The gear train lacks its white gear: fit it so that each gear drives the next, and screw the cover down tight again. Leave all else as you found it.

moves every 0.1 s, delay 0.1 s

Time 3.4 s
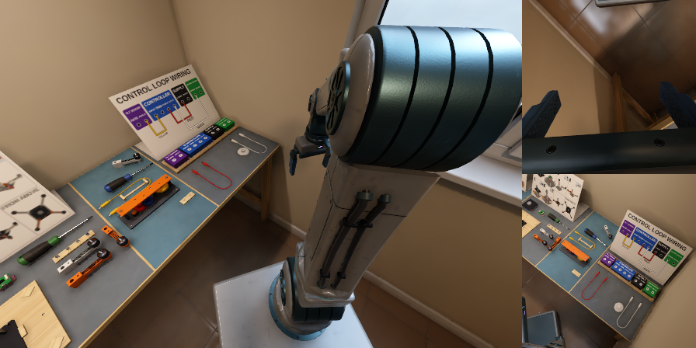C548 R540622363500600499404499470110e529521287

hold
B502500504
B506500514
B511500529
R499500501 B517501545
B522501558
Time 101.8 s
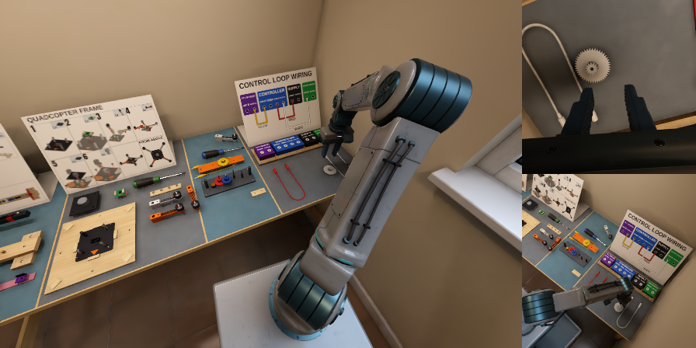C548 R571640398500600500401500487034e560539322

R511501499
hold
R499500500
hold
hold
R500511500500497500500
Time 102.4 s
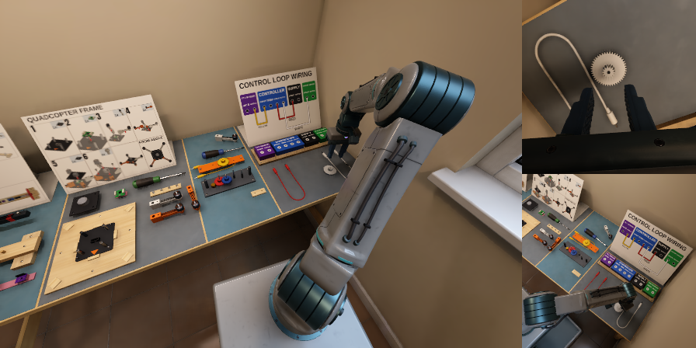C548 R576641398500600500400500494034e562540322

R500523499500495500500
R500532499500493500500
R500532500500493500500
R500527500500494500500
R501521499
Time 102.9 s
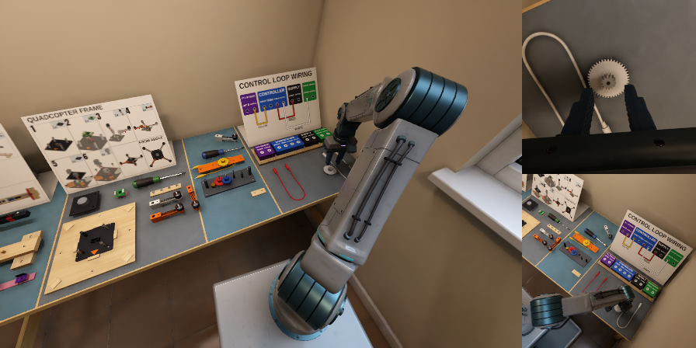C548 R576652398500600500401500485034e564543326

R500515499
R500512500
R500507501500499500500
hold
hold
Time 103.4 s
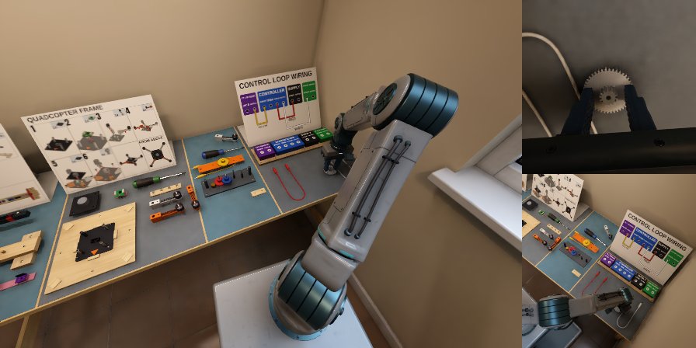C548 R576660397500600500402500482034e566547329

R500500499500500500467
hold
R500500500
hold
R500498500e502500498
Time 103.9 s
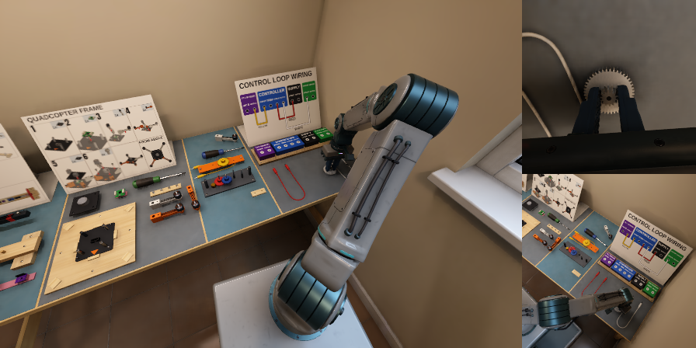C548 R576660397500600500402500482019e566547329

R500488500e500495493
R500476500e497490489
R499467500e494487487
R498465500
R494466499
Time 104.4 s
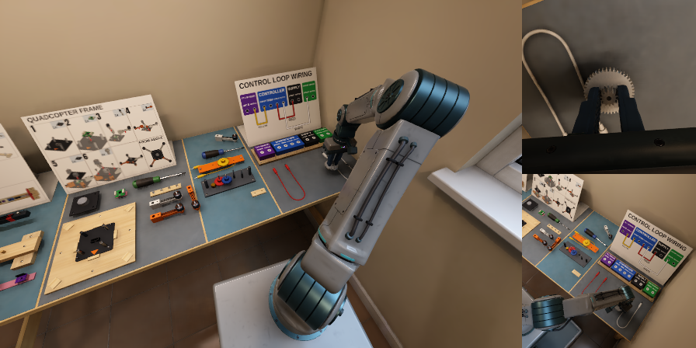C548 R576650397500600500402500482019e565544325

R487467498500502500500
R474470497500508500500
R461475496500515500500
R447484494500520500500
R438491493500524500500
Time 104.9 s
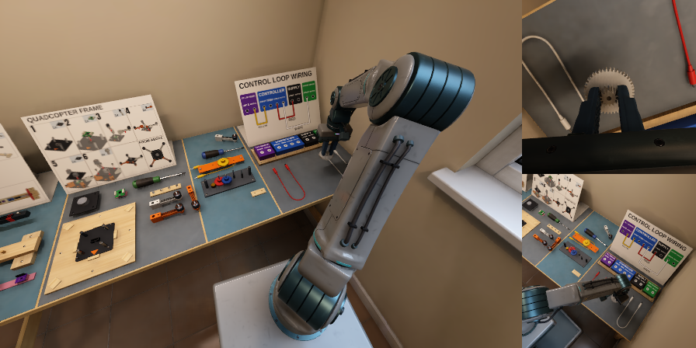C548 R563635396500600500400500496019e556536319

R434495492500526501500
R434496492500526501500
R434495492500526501500e475493496
R433495493500526501500
R433495493500526501500
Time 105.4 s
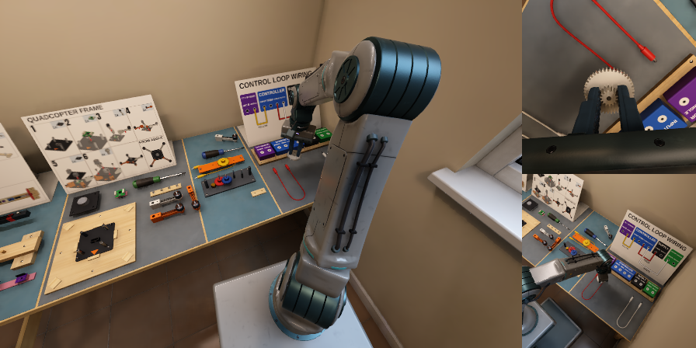C548 R530632392500600500409500541019e540530316

R433496492500526501500
R434496492500526501500
R434495493500527501500
R433496493500527500500
R435500492500525500500
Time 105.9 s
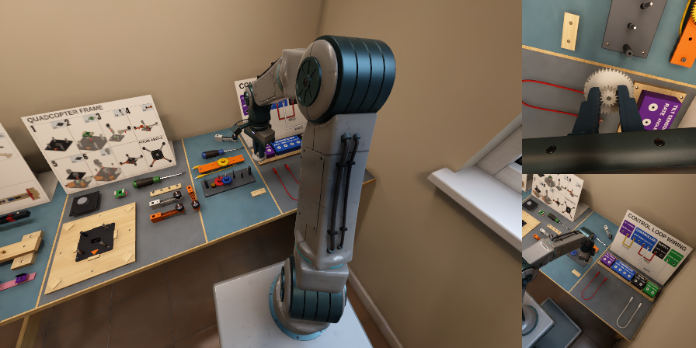C548 R496630388500600500437500578019e527529316

R443513493500520501500
R455527495500515501500e482512519
R473534498500509501500
R488530499
R498518500
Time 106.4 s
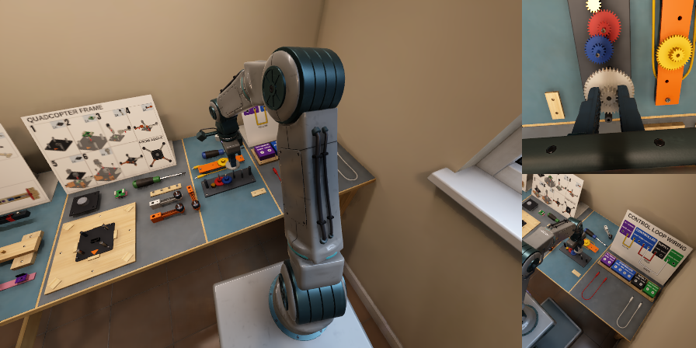C548 R473640385500600499461501592019e516534323

hold
hold
hold
R501502499500501500500
R501505499500502500500
R500509500
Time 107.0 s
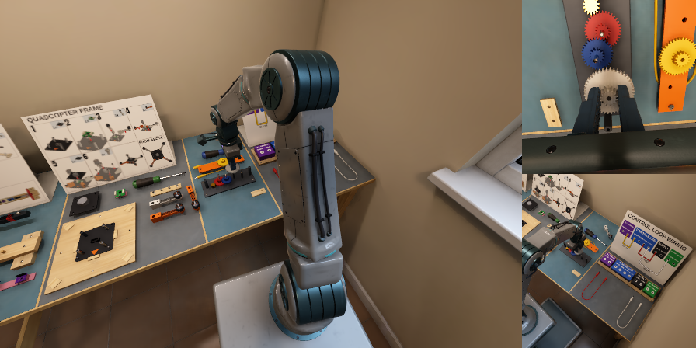C548 R473644385500600500461500592019e515535325

R500512500
R500513500
R500513499
R500511499
R501509499
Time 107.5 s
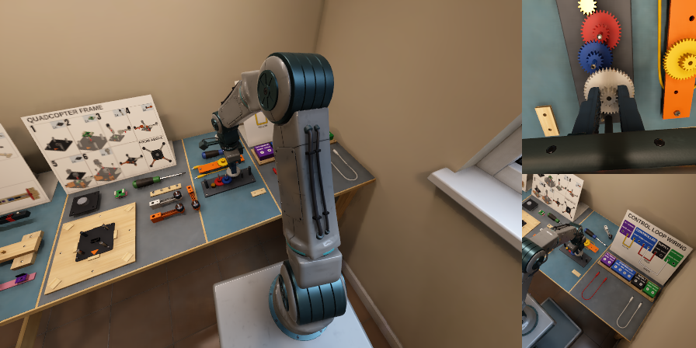C548 R473649385500600500463500593019e514537328

R501508499
R501507499
R501505499
hold
hold
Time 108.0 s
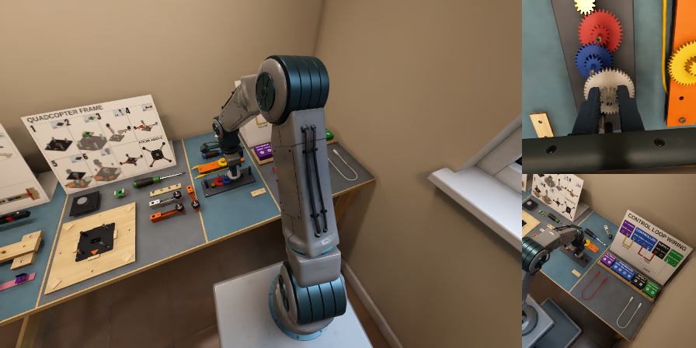C548 R473653385500600500463500593019e513538329

R500500499500500500515
hold
hold
hold
R501498500
R501490500
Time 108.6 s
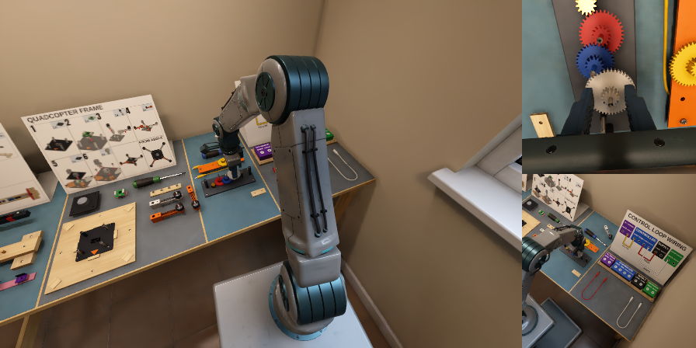C548 R473653385500600500463500593034e513538329

R500481501
R498475503
R496475507
R488484518
R480494530e491517522
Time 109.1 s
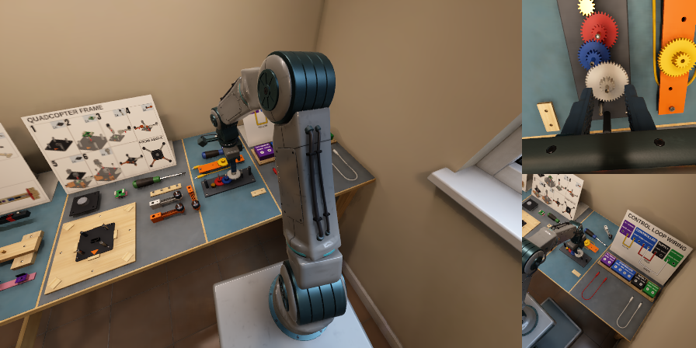C548 R472644386500600500463500593034e514536326

R475502537e487525529
R475502537e485526528
R480501530e486522522
R486501522e490516516
R493501512e495509508
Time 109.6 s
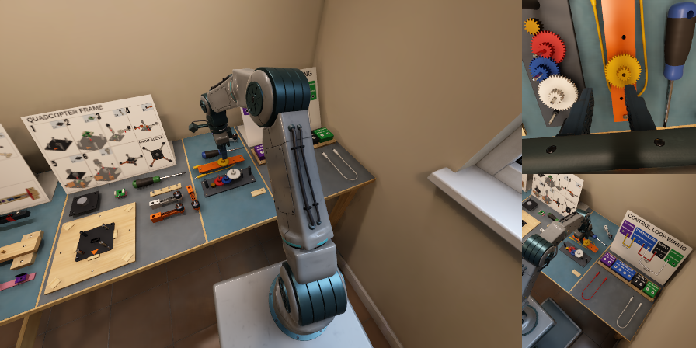C548 R461643402500600499462500593034e508546338

Re498503503
hold
hold
R500512500500504500500
R499523500500506500500
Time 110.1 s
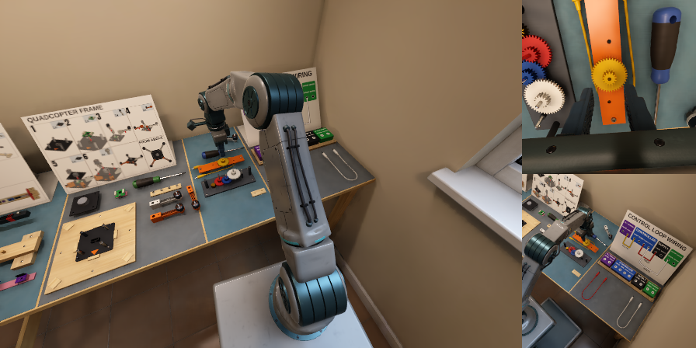C548 R459643405500600500462500593034e506549340

R499526500500506500500
R499520500501504500500
R501516500
R500514500
R500508500
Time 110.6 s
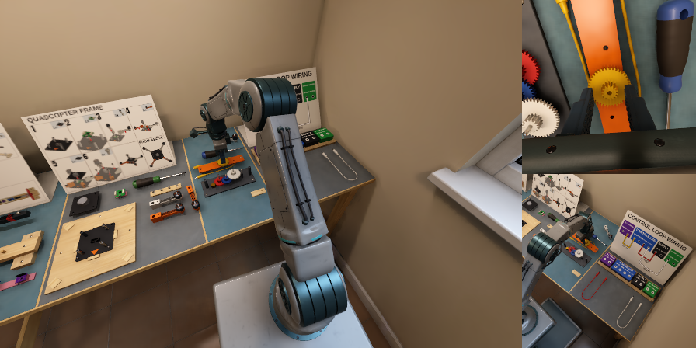C548 R459654405500600500470500595034e504552343

hold
hold
hold
R500500500499500500467
hold
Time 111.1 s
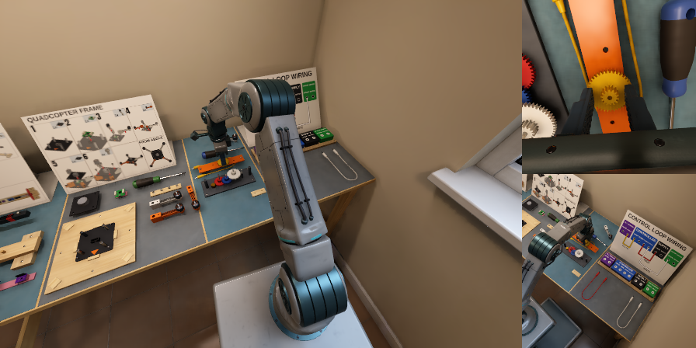C548 R459656405500600500470500595034e504553343

R500500500500500500500
hold
R500498500
R500489500
R501478499
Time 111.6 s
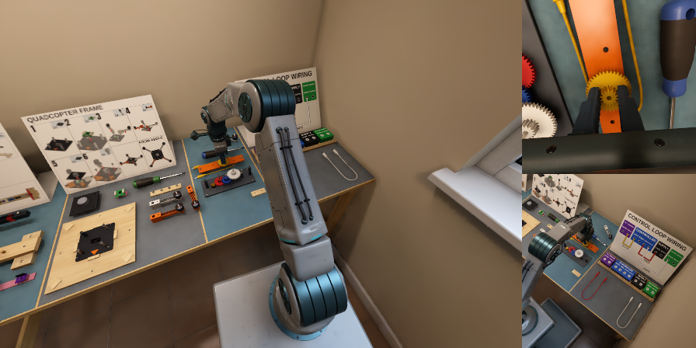C548 R459655405500600500470500595019e504553343

R504471496
R510472491
R521480481500498500500e519478482
R532490472500496500500
R539497466500494500500
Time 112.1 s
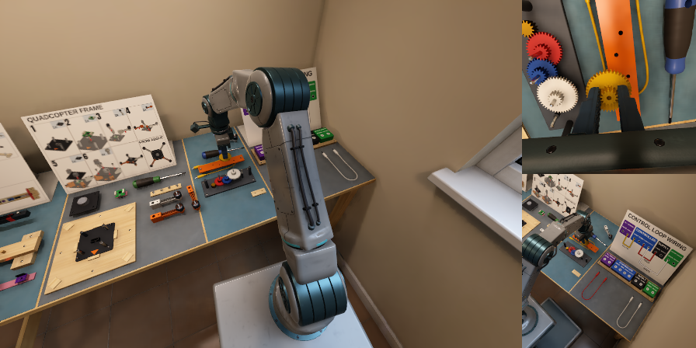C548 R465644400500600501468499595019e508545337

R538500466499495500500
R532501471499496499500
R523501479499497499500
R512500488
hold
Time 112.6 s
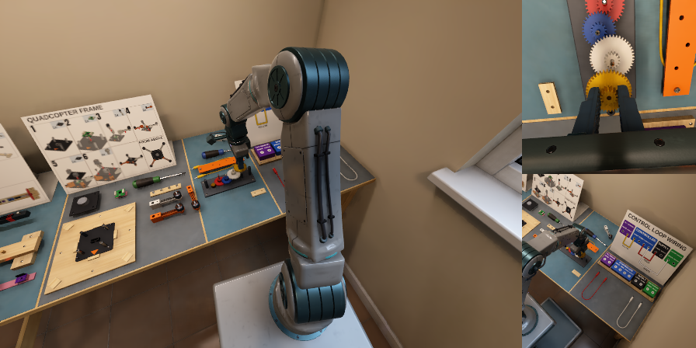C548 R481643386500600500461500592019e518534324

R501500499
hold
R500500500
R500503501500503500500
R500506501500505500500
R500510501500504500500
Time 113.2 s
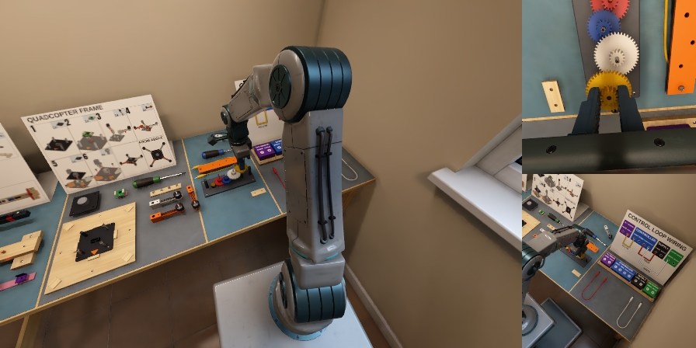C548 R481644385500600500462500593019e518534324

R500511501
R500511500
R500509500
R500509500
R500508500
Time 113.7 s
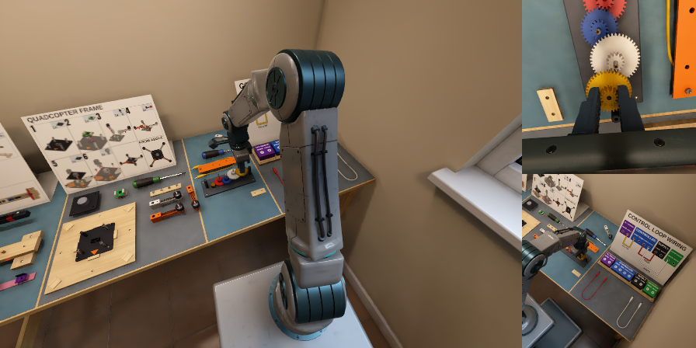C548 R481649386500600500466500594019e517536326

R500505500
hold
hold
R500501500500500500515
hold
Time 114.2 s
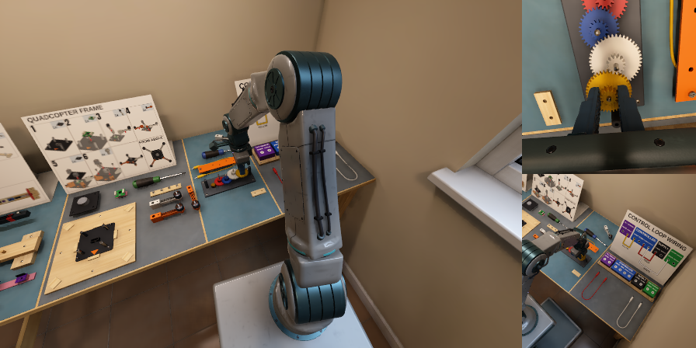C548 R481651386500600500466500594021e517536327

hold
hold
R500494500
R500484500
R496479503500500500525
R488481509
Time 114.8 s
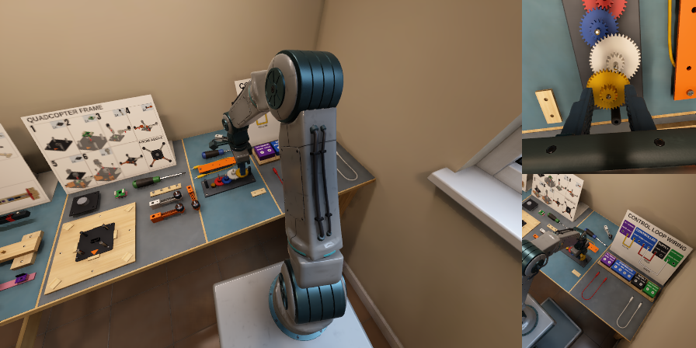C548 R481648385500600500466500594034e517535326

R477489518500499500500
R467497526500498500500e488517522
R462503530500497500500
R461504531500497501500
R466504526
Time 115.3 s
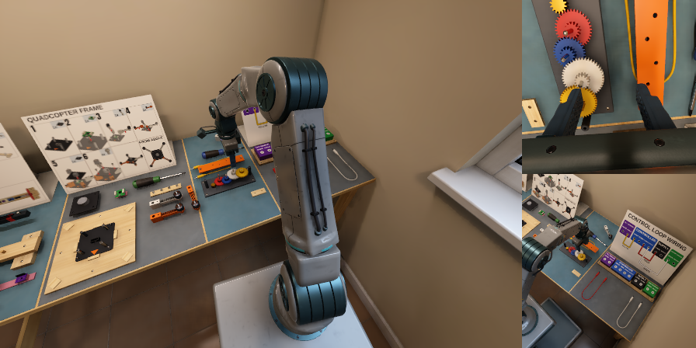C548 R469644395500600500463501593059e512541333

R473503520501499500500
R483502513501499500500
hold
R499500502
R501500500500500500500
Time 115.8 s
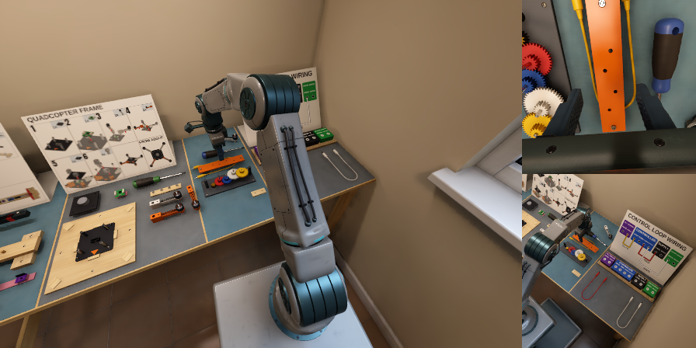C548 R457645404500600500461500592059e505549340

R500500500
hold
R500505500
R500514500
R500522500
R500524500
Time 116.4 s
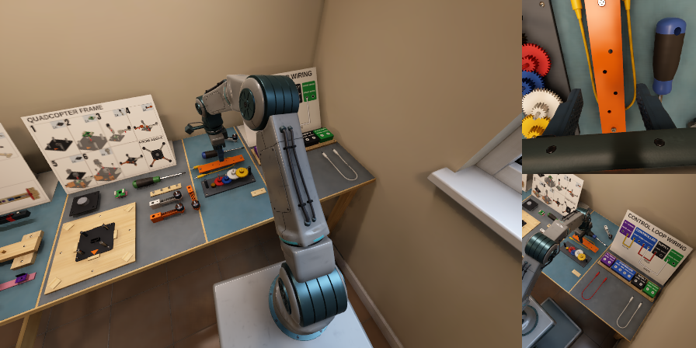C548 R457647404500600500461500592059e505550341

R500522500
R500517500
R500514500
R500513500
R500510500
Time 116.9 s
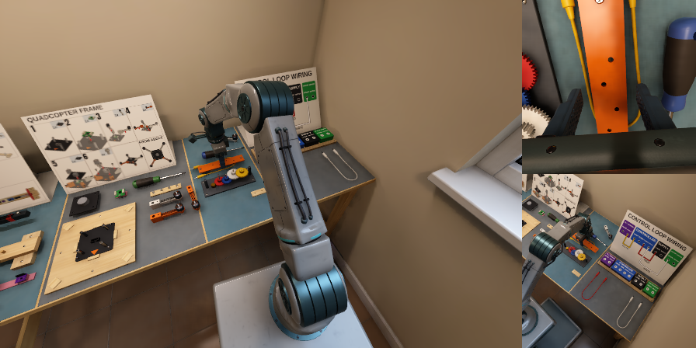C548 R457658404500600500461500592059e503554344

hold
hold
hold
R500500500500500500460
R500500500500500500460
R500500500500500500460
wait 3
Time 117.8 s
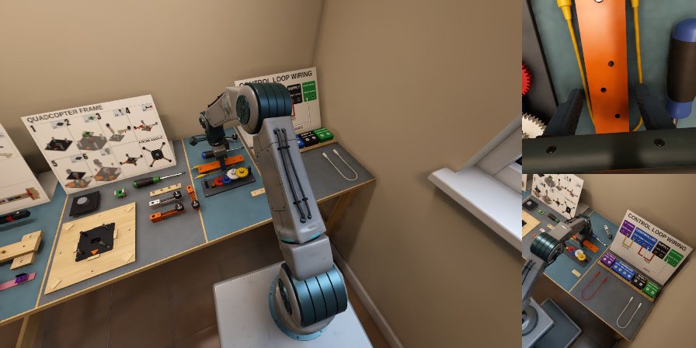C548 R457660404500600500461500592059e502555345

R501500500500500500460
R501500500500500500490
R500496500500500500490
R500491500500500500490
R500481499e506493495
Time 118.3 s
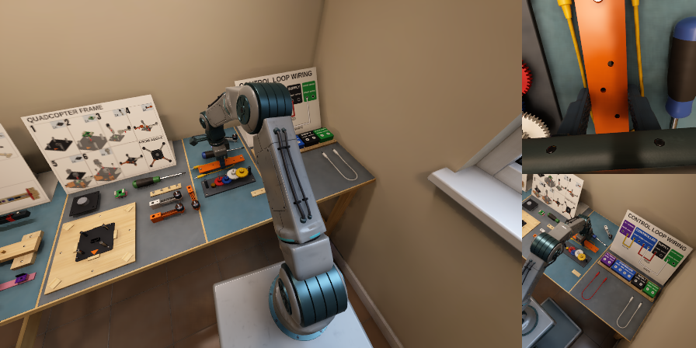C548 R457660404500600500461500592039e503555344

R501470498e508488492
R505466489
R512471475
R518482462
R521492456
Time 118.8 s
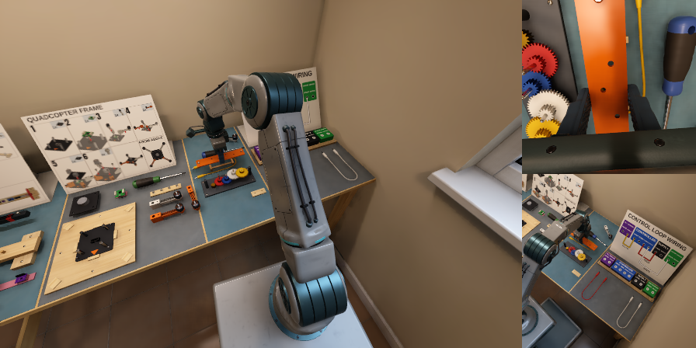C548 R459647400500600500461500592039e507546338

R519500458
R516502467
R510501479
R504500490
R501500497
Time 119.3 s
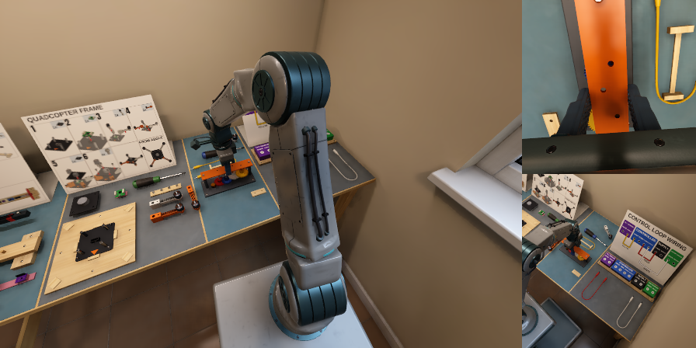C548 R468645382500600501461499592039e512535325

hold
hold
R500502500
R500505501
R500506501
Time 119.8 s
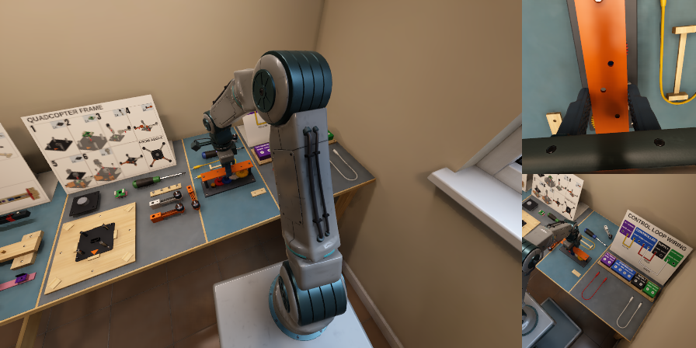C548 R468646381500600500461500592039e512535324

R500506501
R500505500
R500505500
R500504500
R500504500
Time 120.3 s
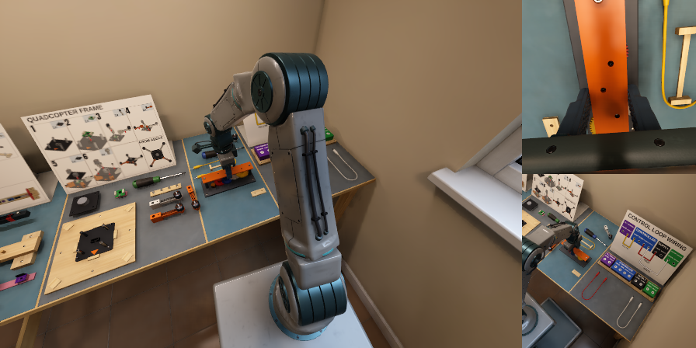C548 R468649381500600500461500592039e511536326

hold
hold
R500501500500500500517
hold
hold
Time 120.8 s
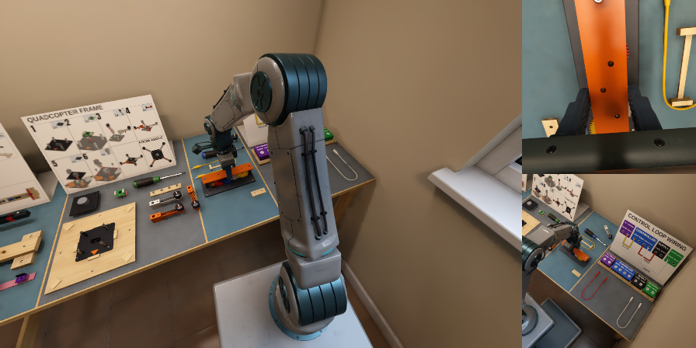C548 R468649381500600500461500592055e511537326

hold
R500498500
R500490500
R501481500500500500463
R502476501500498500500
R504478502500493500500e510494493
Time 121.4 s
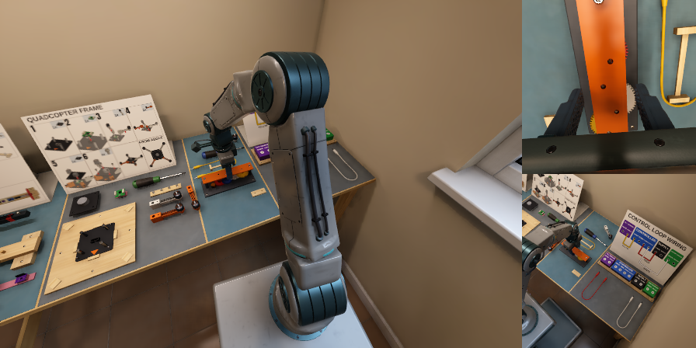C548 R468646381500600500461500592052e512535325

R506486503500475500500e514497499
R509494503500456500500e516500504
R509499503500445499500e516503507
R509501503500444499500
R509501504500444499500
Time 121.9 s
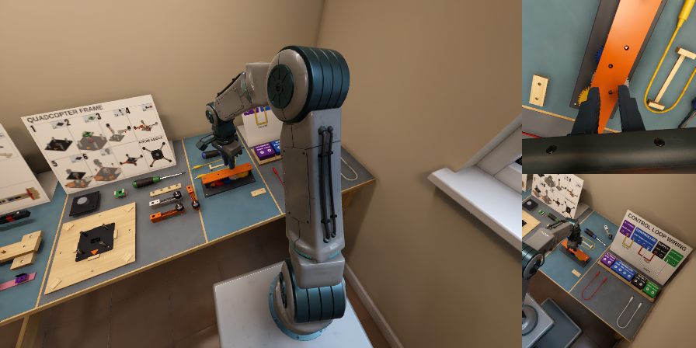C548 R471640382500600500419500559019e519534324

R509501504500444499500
R509502504500443499500
R509502504500443499500e520507511
R509501504500444499500
R510501504500444499500
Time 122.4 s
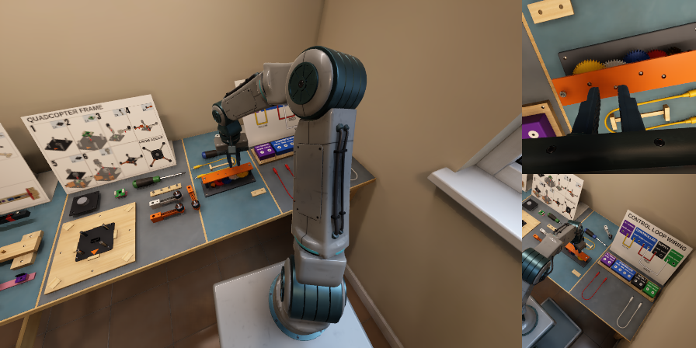C548 R476640384500600500407500463019e527536329

R509502503500444499500
R509502504500444499500e523511512
R509501504500444499500
R510501504499444500500
R509502504499443499500
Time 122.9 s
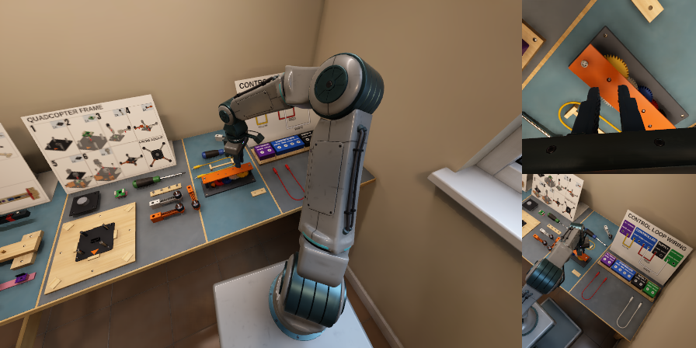C548 R480641386500600500480500402019e538541334

R509502504500443499500
R509502504500444500500e524516511
R509501503500444500500e526518511
R510502504500444500500e524520511
R509502503500445499500e522519510
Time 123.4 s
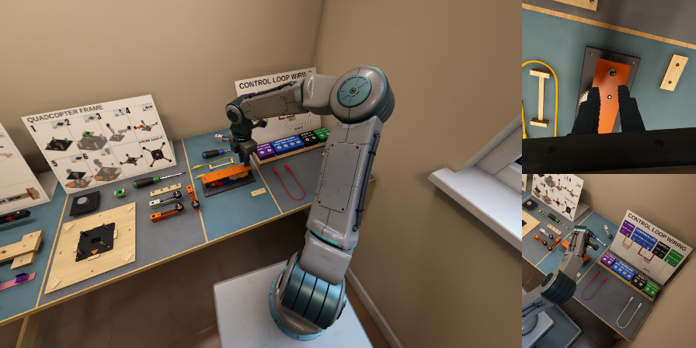C548 R485642388500600500579500439019e552551340

R508504503501450499500e519519510
R507506504501458500500
R505509502500474500500
R503510501
R501508500
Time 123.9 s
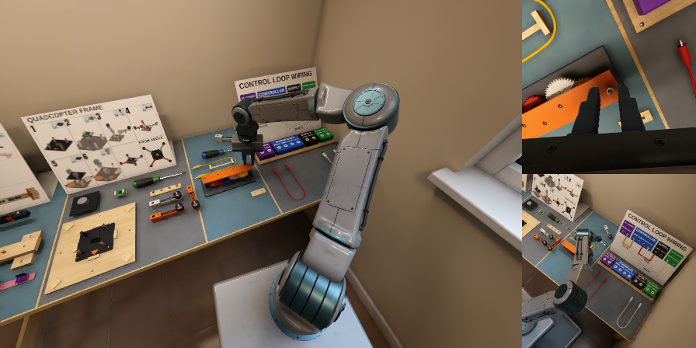C548 R489644390500600500600500503019e559558344

hold
R500500500500500500500
hold
hold
R499499500
R499498500500500500481
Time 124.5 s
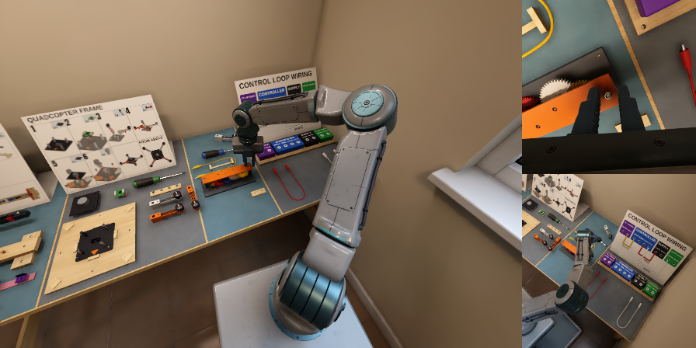C548 R489646390500600500600500504019e559559345

hold
hold
hold
R500500500500504500500
R500500500500523500500
R500500500500543500500
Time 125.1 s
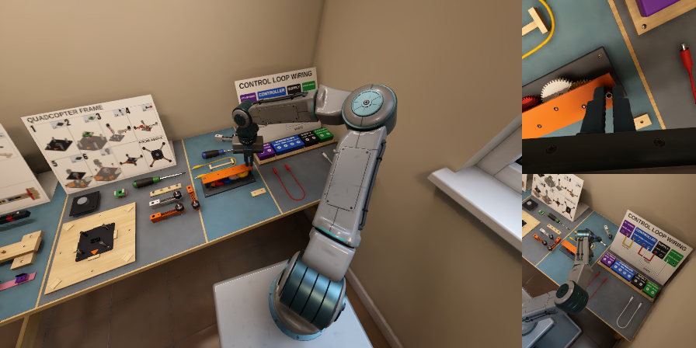C548 R489646390500600500600500502008e559558345

R500500500500555501500e485482490
R500500500500557501500
R500500500500557500500
R499499500500557500500e482484490
R499499500500557500500
